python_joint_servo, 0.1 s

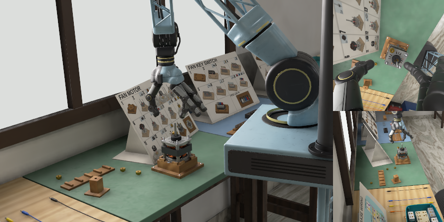R joints -9 39 -49 116 43 45 112, 562 -287 1011, 0 0 -100, -100 -2 0, 80, tips 0 -51 176, 30 124 157, 0 53 178, -30 125 157. Torso joints 580. Base. Camera -184 1257 1524, 42 -86 -29, -90 -42 -6
arm.servo_j([-0.152, 0.673, -0.858, 2.028, 0.742, 0.779, 1.960])
arm.gripper.move(0.080)
arm.move_thumb(0.000, -0.051, 0.176)
arm.move_index(0.030, 0.124, 0.157)
arm.move_middle(0.000, 0.053, 0.178)
arm.move_ring(-0.030, 0.125, 0.157)
torso.move(0.580)
base.move(0.000, 0.000, 0.000)

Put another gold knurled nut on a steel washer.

arm.gripper.move(0.151)
arm.move_thumb(0.000, -0.090, 0.177)
arm.move_index(0.030, 0.124, 0.158)
arm.move_middle(0.000, 0.087, 0.179)
arm.move_ring(-0.030, 0.124, 0.158)
